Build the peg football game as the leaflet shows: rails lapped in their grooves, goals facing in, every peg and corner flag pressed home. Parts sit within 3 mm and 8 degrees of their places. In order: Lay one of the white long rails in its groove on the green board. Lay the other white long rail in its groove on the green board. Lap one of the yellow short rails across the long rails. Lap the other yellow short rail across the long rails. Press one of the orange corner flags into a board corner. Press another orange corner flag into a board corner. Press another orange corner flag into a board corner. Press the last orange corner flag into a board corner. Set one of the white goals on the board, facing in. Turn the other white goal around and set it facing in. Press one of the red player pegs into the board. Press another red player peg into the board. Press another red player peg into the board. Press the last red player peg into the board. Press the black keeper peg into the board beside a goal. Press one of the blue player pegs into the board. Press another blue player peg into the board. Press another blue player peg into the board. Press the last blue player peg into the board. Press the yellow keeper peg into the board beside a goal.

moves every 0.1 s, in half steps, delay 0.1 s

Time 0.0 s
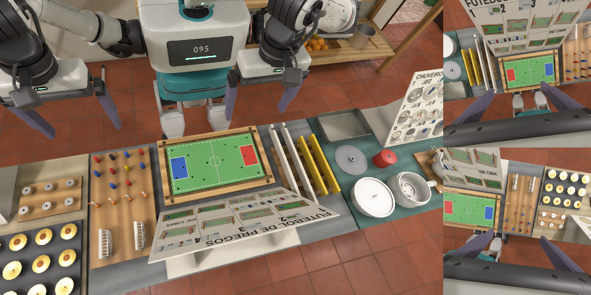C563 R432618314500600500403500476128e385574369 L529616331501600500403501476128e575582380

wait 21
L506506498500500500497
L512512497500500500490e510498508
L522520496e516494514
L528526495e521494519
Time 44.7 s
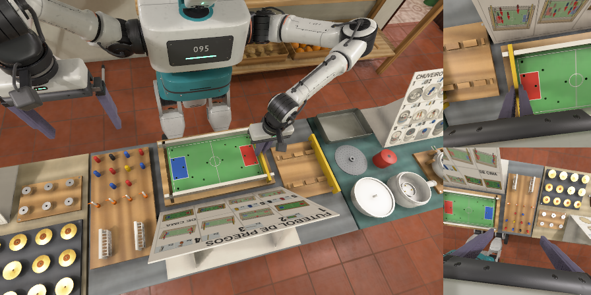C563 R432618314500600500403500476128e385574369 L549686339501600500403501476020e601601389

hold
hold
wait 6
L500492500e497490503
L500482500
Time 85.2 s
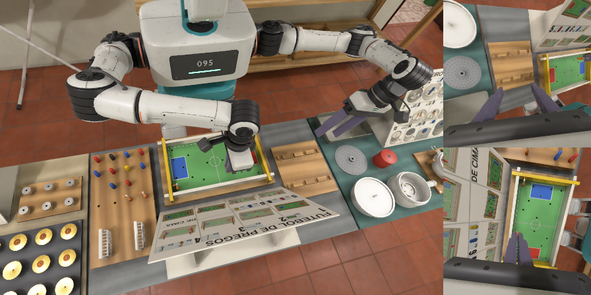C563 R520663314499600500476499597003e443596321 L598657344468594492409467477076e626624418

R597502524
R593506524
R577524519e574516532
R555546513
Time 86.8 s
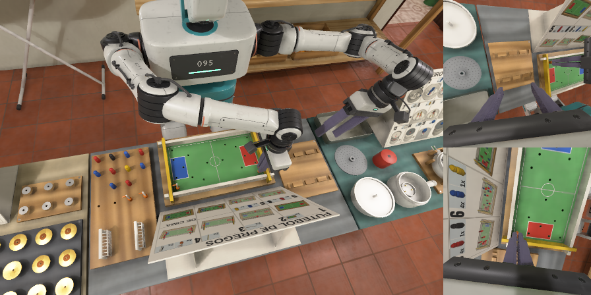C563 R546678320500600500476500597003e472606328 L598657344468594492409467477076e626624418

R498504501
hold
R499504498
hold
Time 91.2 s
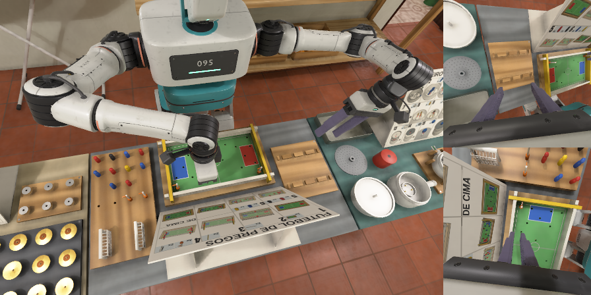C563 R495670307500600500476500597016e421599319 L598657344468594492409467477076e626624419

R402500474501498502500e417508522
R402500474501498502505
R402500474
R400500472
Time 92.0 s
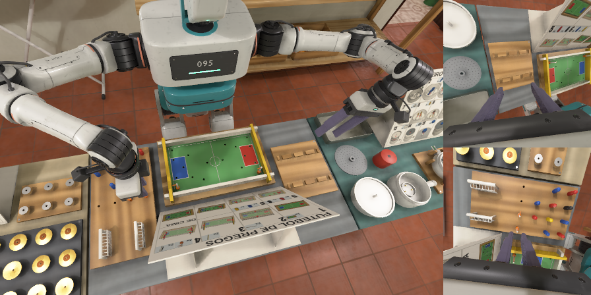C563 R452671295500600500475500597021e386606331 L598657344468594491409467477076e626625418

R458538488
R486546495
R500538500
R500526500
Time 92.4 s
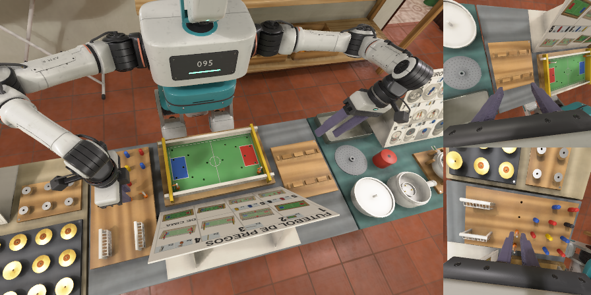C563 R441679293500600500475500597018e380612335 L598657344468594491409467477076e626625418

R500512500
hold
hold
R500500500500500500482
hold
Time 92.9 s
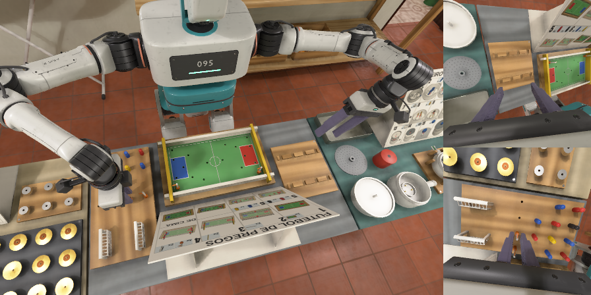C563 R441681293500600500475500597018e379613334 L598657344468594492409467477076e626625418

hold
hold
hold
hold
hold
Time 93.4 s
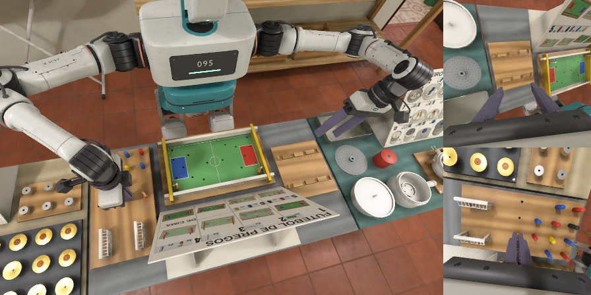C563 R441681293500600500475500597003e379613334 L598657344468594492409467477076e626625418

hold
R500490500
R500478500e502486501
R500460500
R502446501
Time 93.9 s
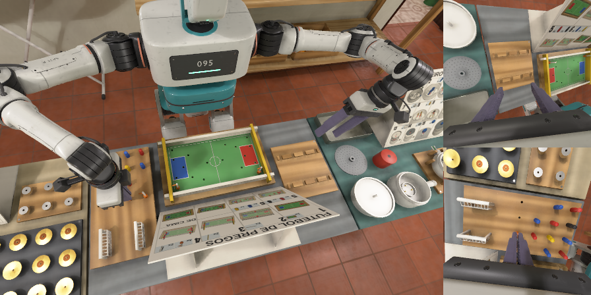C563 R441678293500600500475500597003e380612335 L598657344468594492409467477076e626624418

R507434504
R517428510
R544448528
R570478546e535470485
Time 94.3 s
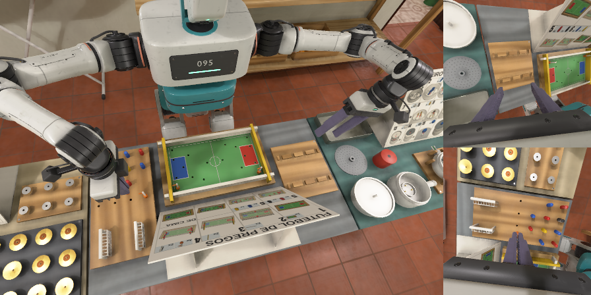C563 R444664294500600500476500597003e381607335 L598657344468594492409467477076e626624418

R582496555
R583500557
R580502556
R580502554e555474480
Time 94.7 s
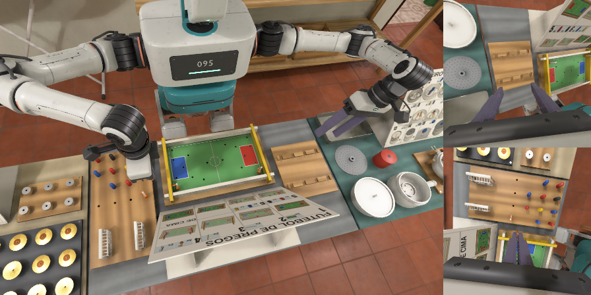C563 R462663306499600500475500597003e390601330 L598657344468594491409467477076e626625418

R580502556
R580500556
R580500556
R582500553
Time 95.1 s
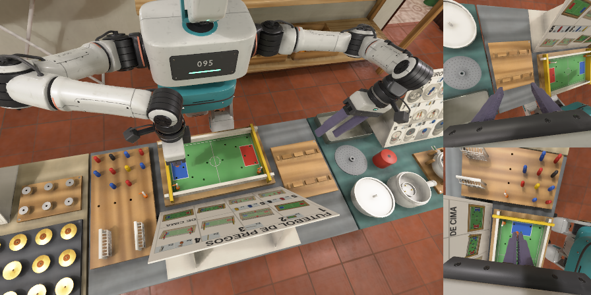C563 R480663318499600500475500597003e404595326 L598657344468594492409467477076e626624418

R582500553e579476492
R582498553
R582498553
R582500553
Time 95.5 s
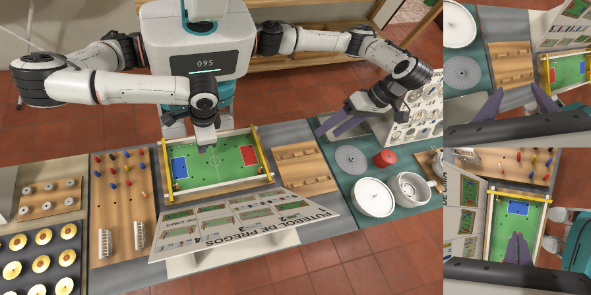C563 R500663331499600500476500597003e427590323 L598657344468594492409467477076e626624418

R582500553
R582500553e585486517
R582500555
R580500556
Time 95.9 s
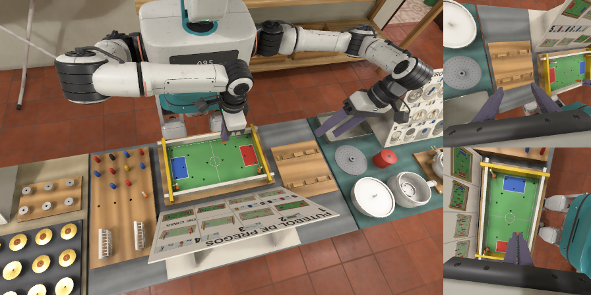C563 R516663341499600500476500597003e442588325 L598657344468594492409467477076e626624418

R580502556
R578506552
R562526542
R543548530
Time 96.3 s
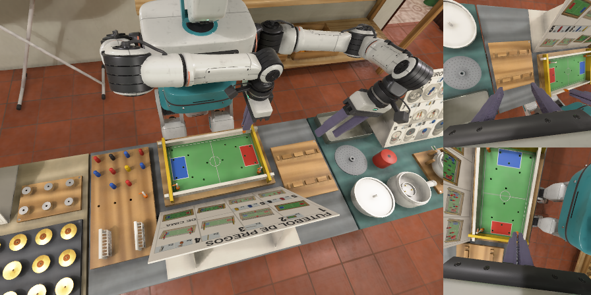C563 R535665353499600500475500597003e464589332 L598657344468594492409467477076e626624418

R522556515
R507550502
R500538500
R499524498
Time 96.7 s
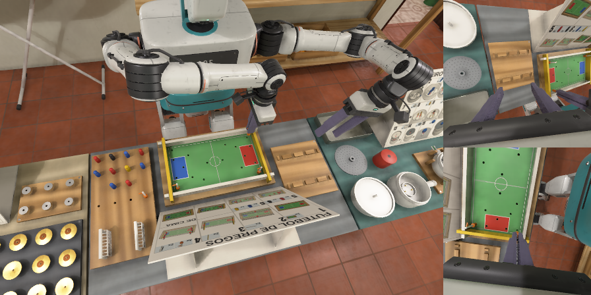C563 R538675355499600500476500597003e468592332 L598657344468594492409467477076e626624418

R500512500
hold
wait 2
R498500499
hold
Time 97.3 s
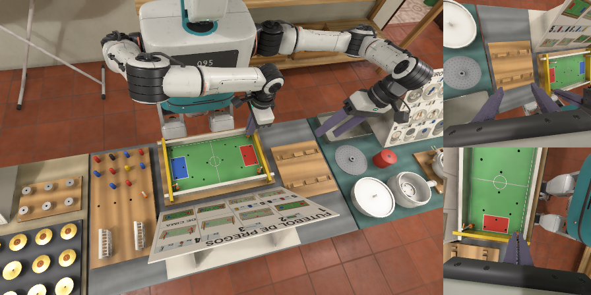C563 R538677355500600500475500597003e469594332 L598657344468594492409467477076e626624418

R498502499
R500504500
R500506500
R500506500
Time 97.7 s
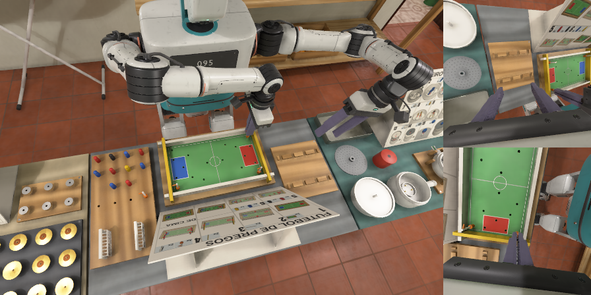C563 R537678355500600500475500597003e468594332 L598657344468594492409467477076e626624418

R500506500
hold
R499504498
hold
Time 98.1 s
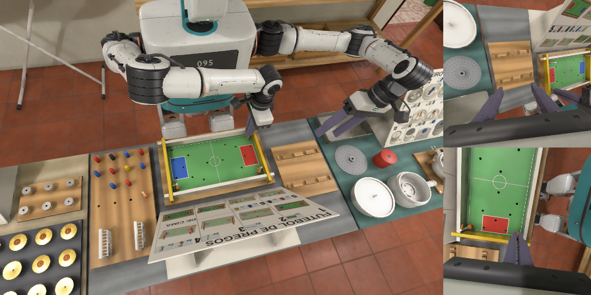C563 R537679355500600500475500597003e469594331 L598657344468594491409467477076e626624418

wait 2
R499506498
R499510498
R499510498
R499510498
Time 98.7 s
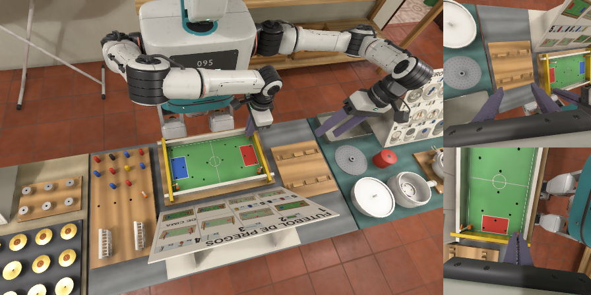C563 R537679355500600500475500597003e469595331 L598657344468594491409467477076e626624418

R499510498
R499510498
R499512498
hold
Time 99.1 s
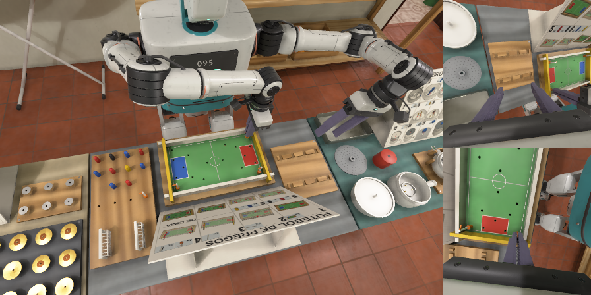C563 R537680355500600500475500597003e469595331 L598657344468594491409467477076e626624418

R499510498
hold
hold
R500500500500500500515
R499500498500500500509
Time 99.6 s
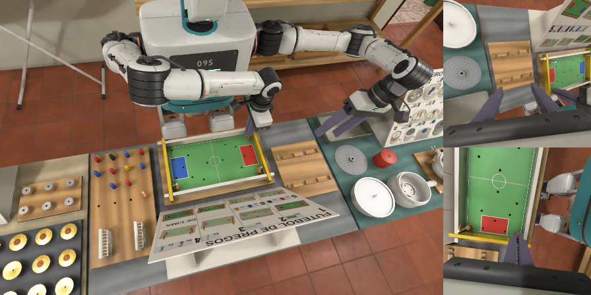C563 R537681355500600500475500597003e469595331 L598657344468594491409467477076e626624418

hold
hold
hold
hold
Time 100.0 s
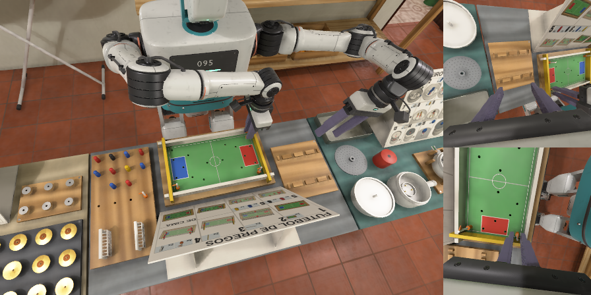C563 R537681355500600501475499597018e469595331 L598657344468594491409467477076e626624418

hold
hold
hold
R501492502
R498480501
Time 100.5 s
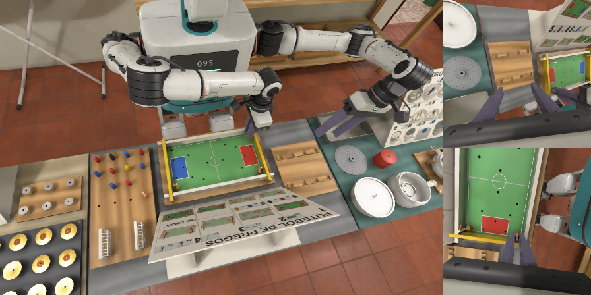C563 R537681355500600500475500597012e469595331 L598657344468594491409467477076e626624418

R498464499
R492454494
R469464477
R442480459500500500504
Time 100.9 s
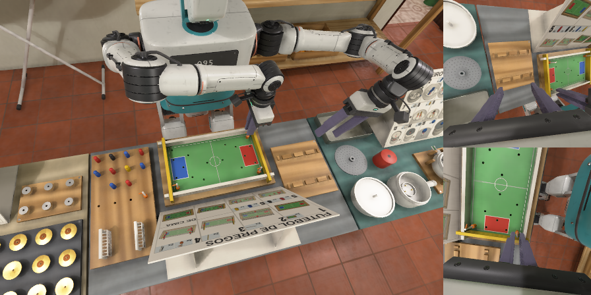C563 R537673355500600500475500597012e467592331 L598657344468594492409467477076e626624418

R429492448
R423498443
R421502444
R421502442
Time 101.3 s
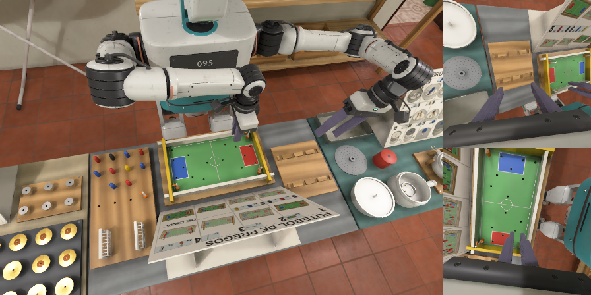C563 R522671344501600500475500597016e450591325 L598657344468594491409467477076e626624418

R421500442e418500486
R420500444
R421500444
R421500442
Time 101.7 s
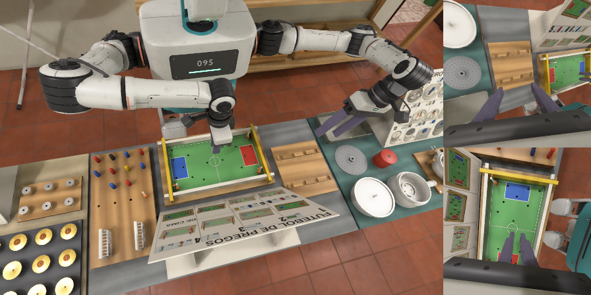C563 R502671331501600500475500597016e426593321 L598657344468594491409467477076e626624419

R421500442499500502500
R419500442
R421500442
R421498442501500502505e430514518
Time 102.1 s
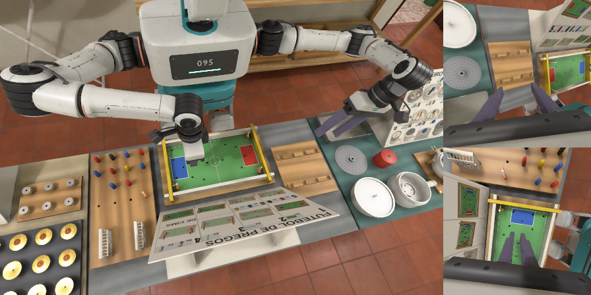C563 R487671320500600500475500597016e412596322 L598657344468594491409467477076e626624419

R421498444
R420500444
R421502442
R423504443499502502505
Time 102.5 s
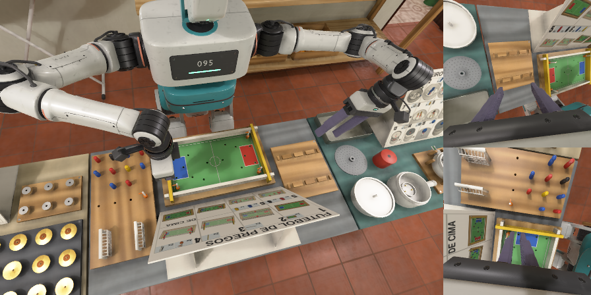C563 R467671306500600500475500597021e394602328 L598657344468594491409467477076e626624418

R431512450499502502497
R442524459e469518514
R467538476
R490544492
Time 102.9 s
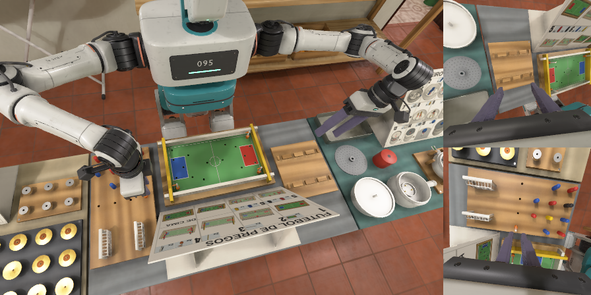C563 R454674297500600500476500597021e387606330 L598657344468594491409467477076e626624418

R500538500
R502524501
R502512499
R500504500
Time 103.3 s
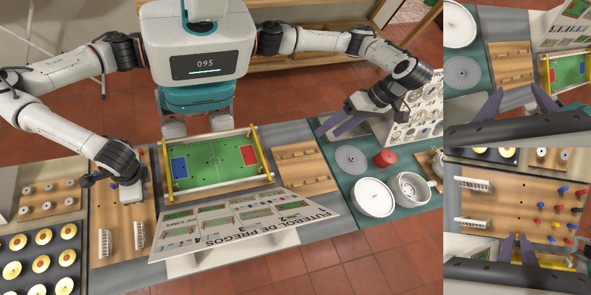C563 R453681296499600500476500597018e387609330 L598657344468594491409467477076e626624418

hold
hold
hold
R502498499500500500482
R501496498
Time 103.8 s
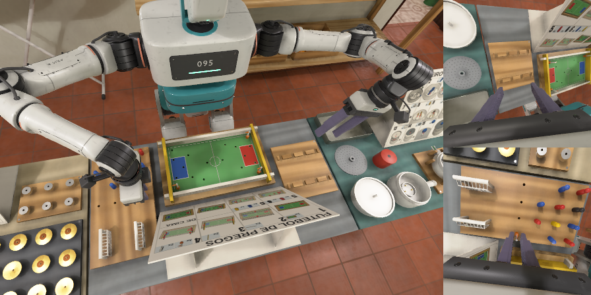C563 R453682296499600500476500597018e387609330 L598657344468594492409467477076e626624418

hold
hold
hold
hold
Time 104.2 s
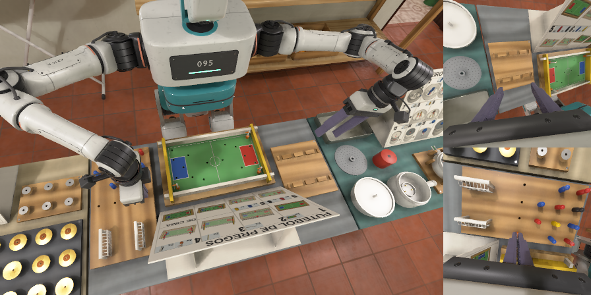C563 R453681295499600500476500597003e387609330 L598657344468594492409467477076e626624418

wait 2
R500490500
R501478502
R501464502
R500452500
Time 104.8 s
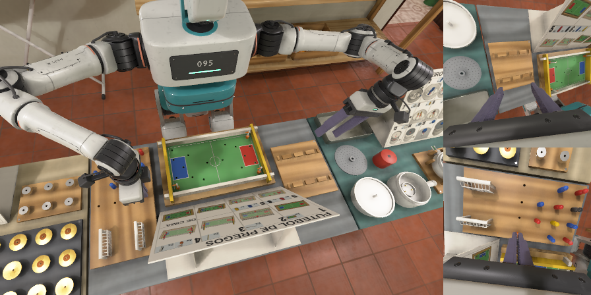C563 R453679296499600500476500597003e387608330 L598657344468594492409467477076e626624418

R503436503e502472508
R506432515
R515450544
R526474570
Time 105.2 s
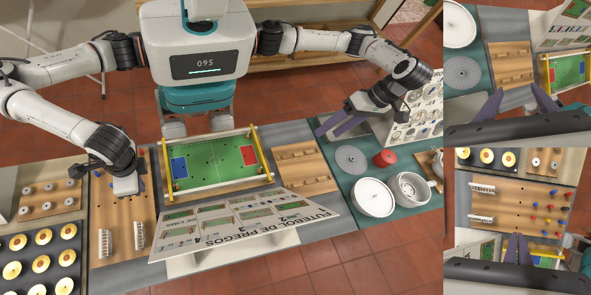C563 R454666297499600500476500597003e387603331 L598657344468594492409467477076e626624418

R532490583
R533498587e506480507
R531500587
R529500588
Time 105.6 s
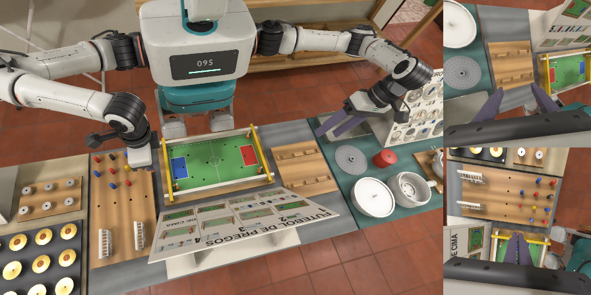C563 R460663314499600499476501597003e388599333 L598657344468594492409467477076e626624418

R531502587
R532506583
R525528564e523486494
R515550542
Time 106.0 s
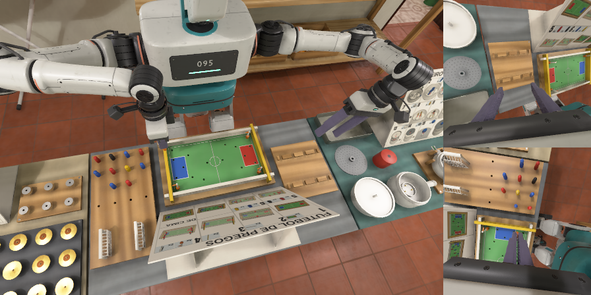C563 R467663332499600499476501597003e393594332 L598657344468594491409467477076e626624418

R507556521
R504550507
R502536501
R500522500
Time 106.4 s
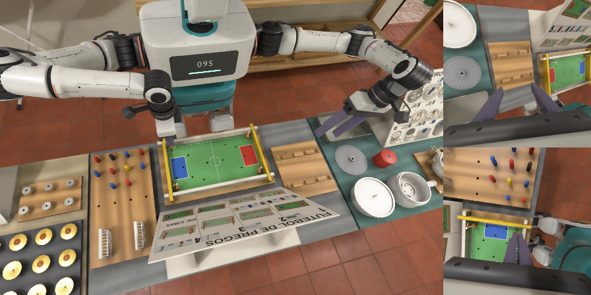C563 R469674338499600500476500597003e396596329 L598657344468594491409467477076e626625418

R500510500
hold
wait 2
R499500498
R497502497
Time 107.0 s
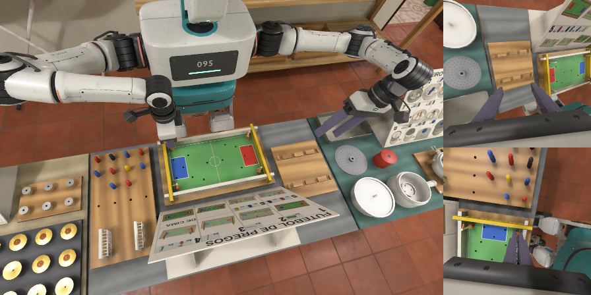C563 R469677338499600500476500597003e397597328 L598657344468594491409467477076e626625418

R497504497
R499504498
R500504500
R500506500
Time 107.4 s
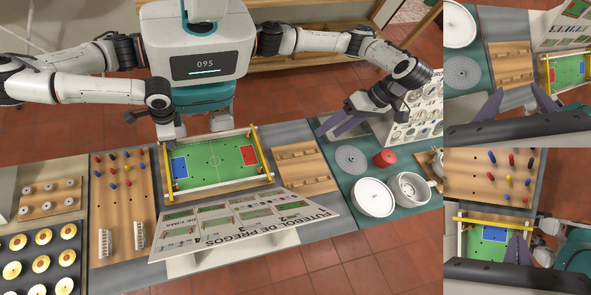C563 R469678338499600500476500597003e396598328 L598657344468594492409467477076e626625418

R500506500
hold
R499504498
hold
hold
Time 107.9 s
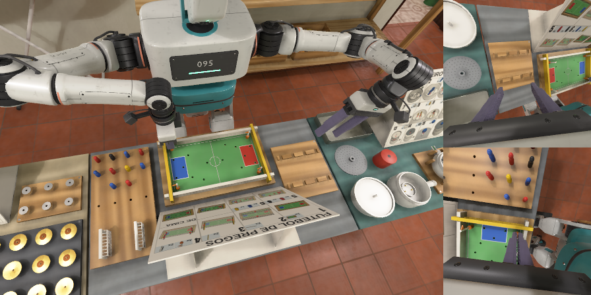C563 R469679338499600500476500597003e396598328 L598657344468594491409467477076e626625418

hold
R499506498
R499508498
R499508498
R500508500
R500510500
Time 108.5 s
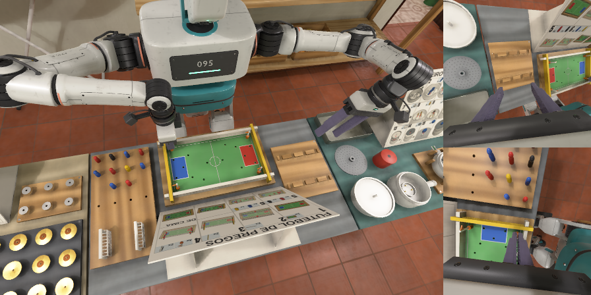C563 R469679338499600500476499597003e396599328 L598657344468594491409467477076e626625418

hold
R499510498
hold
R499508498
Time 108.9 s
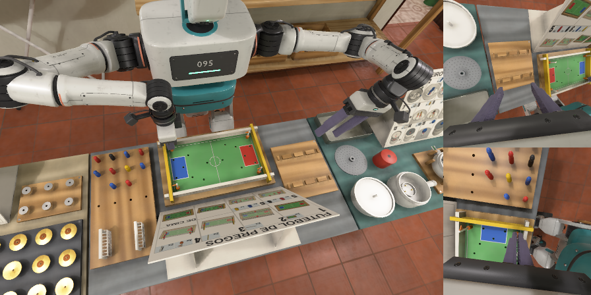C563 R469680338499600500476500597003e397599328 L598657344468594491409467477076e626625418

R499508498
hold
hold
R500500500500500500515
R500498500499500498509
